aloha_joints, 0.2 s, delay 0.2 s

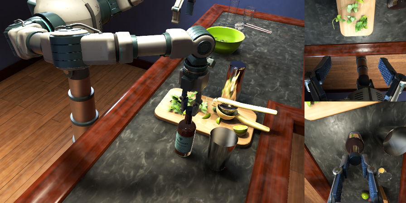R joints 108 20 -103 67 -73 89 141, 592 -120 195, 2 0 -100, 99 -10 2, 26. L joints 119 26 -81 86 -64 112 -113, 440 99 375, 0 0 -100, 0 -100 0, 96. Torso joints 480. Camera 797 -735 700, -38 70 -61, 86 51 5
[2.069, 0.453, -1.414, 1.507, -1.123, 1.948, -1.964, 1.00, 1.881, 0.352, -1.798, 1.164, -1.274, 1.560, 2.455, 0.27, 0.480]

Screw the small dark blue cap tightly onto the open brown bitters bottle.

[2.068, 0.450, -1.416, 1.498, -1.125, 1.950, -1.970, 1.00, 1.881, 0.347, -1.803, 1.152, -1.270, 1.558, 2.518, 0.00, 0.479]
